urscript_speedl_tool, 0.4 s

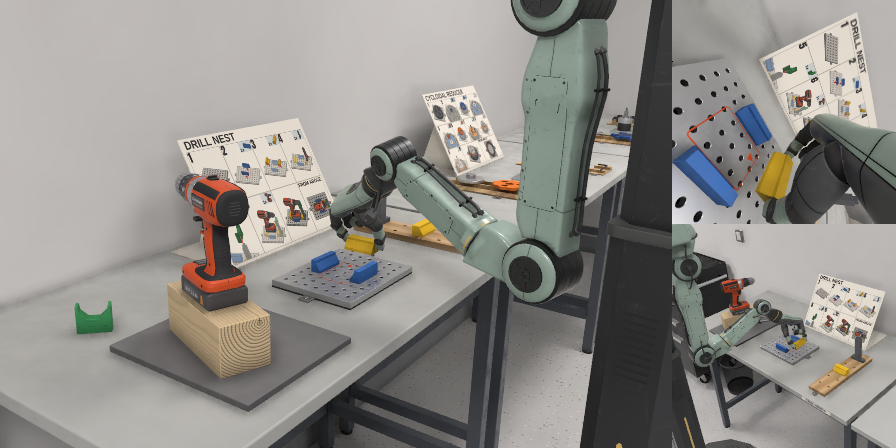R 64 471 1398, 28 87 41, -83 0 56, 41, tips 19 15 149, 19 97 150, 8 54 76, -13 52 67. Base. Camera 527, 1 30 95, 100 -2 0

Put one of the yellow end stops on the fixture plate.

speedl(in_tool([0.017, -0.005, 0.026, 0.00, 0.01, 0.03]), a=5)
rq_move(197)
set_thumb([0.000, 0.000, 0.000])
set_index([0.000, 0.000, 0.000])
set_middle([0.000, 0.000, 0.000])
set_ring([0.000, 0.000, 0.000])
set_base([0.000, 0.000, 0.000])
